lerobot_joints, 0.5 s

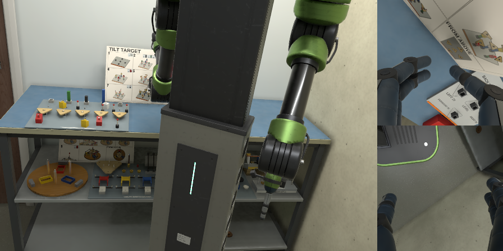R joints 0 -47 123 0 -104 0, 129 -220 758, 21 0 -98, 98 0 21, 126, tips 0 -75 146, 12 74 147, -12 74 147. L joints 29 22 103 27 -92 145, 571 435 998, 1 0 -100, 97 -26 1, 27, tips 0 22 145, 12 -21 146, -12 -21 146. Torso joints 653. Base. Camera -948 -214 1509, 86 28 -42, 36 -93 12
{"right_j1.pos": -0.1, "right_j2.pos": -47.4, "right_j3.pos": 122.9, "right_j4.pos": 0.0, "right_j5.pos": -103.6, "right_j6.pos": 0.0, "right_grip.pos": 100, "right_thumb_x.pos": 0.0, "right_thumb_y.pos": -74.9, "right_thumb_z.pos": 145.6, "right_index_x.pos": 11.5, "right_index_y.pos": 73.7, "right_index_z.pos": 146.7, "right_middle_x.pos": -11.5, "right_middle_y.pos": 73.7, "right_middle_z.pos": 146.7, "left_j1.pos": 29.0, "left_j2.pos": 21.6, "left_j3.pos": 102.5, "left_j4.pos": 26.7, "left_j5.pos": -91.8, "left_j6.pos": 144.9, "left_grip.pos": 21, "left_thumb_x.pos": 0.0, "left_thumb_y.pos": 22.5, "left_thumb_z.pos": 144.9, "left_index_x.pos": 11.5, "left_index_y.pos": -21.1, "left_index_z.pos": 146.4, "left_middle_x.pos": -11.5, "left_middle_y.pos": -21.2, "left_middle_z.pos": 146.3, "t1.pos": 652.8, "forward.pos": 0.0, "left.pos": 0.0, "turn_left.pos": 0.0}

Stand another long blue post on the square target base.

{"right_j1.pos": -0.1, "right_j2.pos": -47.4, "right_j3.pos": 122.9, "right_j4.pos": 0.0, "right_j5.pos": -103.6, "right_j6.pos": 0.0, "right_grip.pos": 100, "right_thumb_x.pos": 0.0, "right_thumb_y.pos": -74.8, "right_thumb_z.pos": 145.6, "right_index_x.pos": 11.5, "right_index_y.pos": 73.6, "right_index_z.pos": 146.8, "right_middle_x.pos": -11.5, "right_middle_y.pos": 73.6, "right_middle_z.pos": 146.8, "left_j1.pos": 44.0, "left_j2.pos": 19.1, "left_j3.pos": 105.9, "left_j4.pos": 29.0, "left_j5.pos": -94.2, "left_j6.pos": 141.5, "left_grip.pos": 21, "left_thumb_x.pos": 0.0, "left_thumb_y.pos": 22.5, "left_thumb_z.pos": 144.9, "left_index_x.pos": 11.5, "left_index_y.pos": -22.1, "left_index_z.pos": 146.5, "left_middle_x.pos": -11.5, "left_middle_y.pos": -21.3, "left_middle_z.pos": 146.3, "t1.pos": 652.8, "forward.pos": -0.2, "left.pos": 0.0, "turn_left.pos": 0.0}
